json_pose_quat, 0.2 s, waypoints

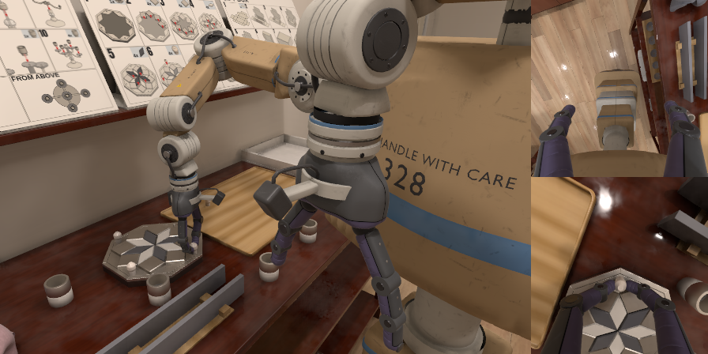R 200 -488 806, -3 4 -100, 79 61 0, 11, tips 0 -13 145, 0 15 146. L 284 -32 1032, 0 0 -100, 0 -100 0, 126, tips 0 75 146, 0 -74 147. Base. Camera 513 140 1276, -59 -70 -40, -77 64 1
{"right": {"position": [0.200, -0.488, 0.806], "rotation": [0.023, -0.439, -0.898, -0.010], "gripper": 0.011, "thumb": [0.000, -0.013, 0.145], "index": [0.000, 0.015, 0.146]}, "left": {"position": [0.284, -0.032, 1.032], "rotation": [0.001, -1.000, 0.000, 0.001], "gripper": 0.126, "thumb": [0.000, 0.075, 0.146], "index": [0.000, -0.074, 0.147]}, "base": [0.000, 0.000, 0.000]}

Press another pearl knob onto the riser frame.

{"right": {"position": [0.200, -0.488, 0.802], "gripper": 0.000, "thumb": [0.000, 0.012, 0.131], "index": [0.000, -0.022, 0.124]}, "left": {"position": [0.283, -0.032, 1.032], "rotation": [0.000, -1.000, 0.000, 0.000]}, "base": [0.000, 0.000, 0.001]}
